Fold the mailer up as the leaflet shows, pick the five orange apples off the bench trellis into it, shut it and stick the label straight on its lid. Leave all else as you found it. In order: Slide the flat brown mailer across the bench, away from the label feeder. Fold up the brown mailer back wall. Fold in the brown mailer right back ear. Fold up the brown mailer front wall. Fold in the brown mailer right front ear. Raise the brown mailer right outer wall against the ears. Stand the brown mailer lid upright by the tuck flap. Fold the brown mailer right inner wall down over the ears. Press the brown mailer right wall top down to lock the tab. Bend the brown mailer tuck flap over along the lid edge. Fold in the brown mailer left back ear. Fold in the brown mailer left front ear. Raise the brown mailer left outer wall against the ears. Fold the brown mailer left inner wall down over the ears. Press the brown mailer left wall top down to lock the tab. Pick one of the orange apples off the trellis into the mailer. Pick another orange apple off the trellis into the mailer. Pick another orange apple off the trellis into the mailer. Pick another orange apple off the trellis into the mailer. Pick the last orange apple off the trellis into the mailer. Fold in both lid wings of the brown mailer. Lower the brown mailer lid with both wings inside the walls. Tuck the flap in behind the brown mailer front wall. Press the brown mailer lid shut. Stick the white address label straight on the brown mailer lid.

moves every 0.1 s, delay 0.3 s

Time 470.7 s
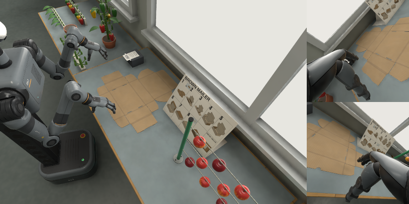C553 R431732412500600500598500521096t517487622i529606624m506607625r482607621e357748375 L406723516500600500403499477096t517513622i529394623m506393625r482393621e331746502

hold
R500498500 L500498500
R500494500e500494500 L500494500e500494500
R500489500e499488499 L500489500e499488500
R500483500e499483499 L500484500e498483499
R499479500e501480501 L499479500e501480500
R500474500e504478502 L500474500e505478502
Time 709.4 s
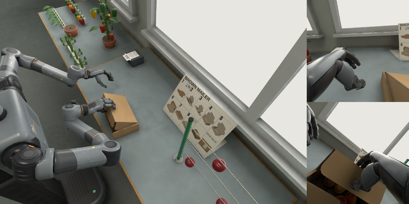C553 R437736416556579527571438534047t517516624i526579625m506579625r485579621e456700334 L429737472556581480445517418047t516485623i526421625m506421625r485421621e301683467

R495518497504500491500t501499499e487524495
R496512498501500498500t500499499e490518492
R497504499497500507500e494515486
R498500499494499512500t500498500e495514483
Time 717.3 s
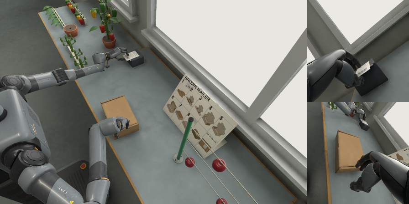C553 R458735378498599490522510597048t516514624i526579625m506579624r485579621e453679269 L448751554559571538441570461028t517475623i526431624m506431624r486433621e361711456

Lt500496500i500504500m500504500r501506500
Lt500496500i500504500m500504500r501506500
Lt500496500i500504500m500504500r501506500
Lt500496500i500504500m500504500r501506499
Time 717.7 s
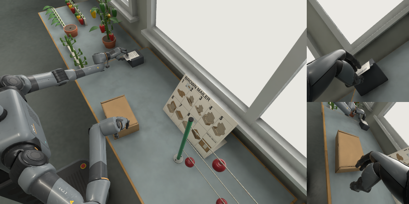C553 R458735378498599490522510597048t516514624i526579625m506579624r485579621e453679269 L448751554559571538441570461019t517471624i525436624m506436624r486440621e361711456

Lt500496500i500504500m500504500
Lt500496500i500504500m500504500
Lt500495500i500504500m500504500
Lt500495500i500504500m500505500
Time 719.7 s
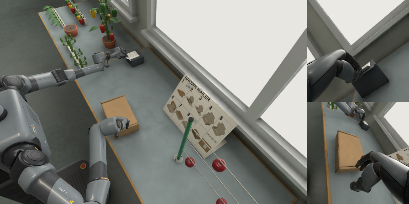C553 R458735378498599490522510597048t516514624i526579625m506579624r485579621e453679269 L448750554559571539441571462000t517459623i524446624m506446624r487448620e360712457

R499520525 L500477501
R500519521 L501473502
R500517513 L502469501
R500515505 L502467500
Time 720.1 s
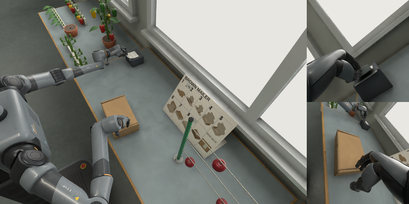C553 R458740385497599490521511597048t516514624i526579625m506579624r485579621e457688278 L449743554559571539441571461000t517458623i524446624m506446624r487451619e354712459

R499513501 L501467498
R500507499 L500471491
L499478481500501500500
L497488467
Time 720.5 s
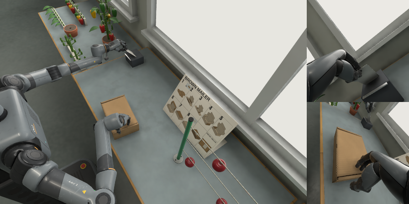C553 R458748390497599489521511597048t516514624i526579625m506579624r485579621e457693282 L450729555559571539441571461000t517458623i524446624m506446624r487450620e347707464

L495495453499502500500
R500502499m500501501 L495498445
L495499443500502500500e464493500
Ri500501501m500502501 L495500443500503500500e469491500
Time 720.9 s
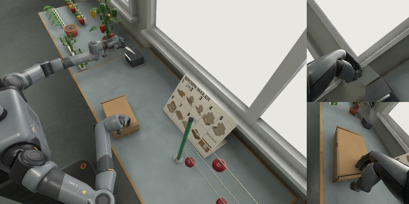C553 R458748390498600490521510597048t516514624i526578624m506578624r485579621e457693281 L449721544559571538440571462000t517458623i524446624m506446624r487450620e331705467

L495501442500503500500t503487495i499511496m500507497e473491499
L495501442500503500500
Ri500502500 L495499443
L495499443500502500500
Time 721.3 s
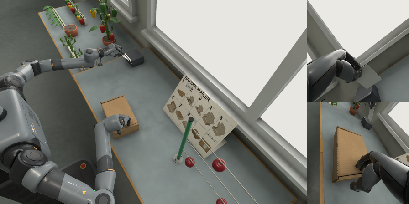C553 R458748390498600491521510597048t516514624i526578625m506578625r485579621e457693281 L446720519561571537439571463000t517458623i524446624m506446624r487450620e317702467

Rm500502500 L495500443500503500500e489496498
Ri500502500 L495500443
L496499444500502501500
Ri500502500 L496500443500503501500
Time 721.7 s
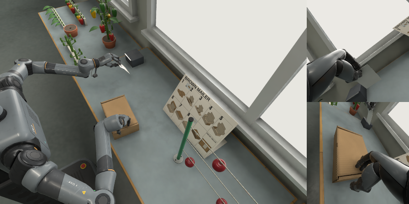C553 R458748390498600491521510597048t516514624i526578625m506579625r485579621e457693281 L444720493562570535439571465000t517458623i524447624m506446624r487450620e310700465

L495500443e502509497
L495500444500502500500e506512497
Ri500502500 L497499445e511518495
L503501449499502500500e518524493
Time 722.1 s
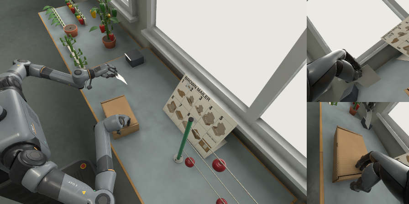C553 R458748390498600491521510597048t516514624i526579625m506579624r485579621e457693281 L442720467563571533437571468000t517458623i524447624m506446624r487450620e309703464

L508504452e525527491
Ri500503500m500502501 L513506456e531528488
L515506459e534527486
L516507460e534525484
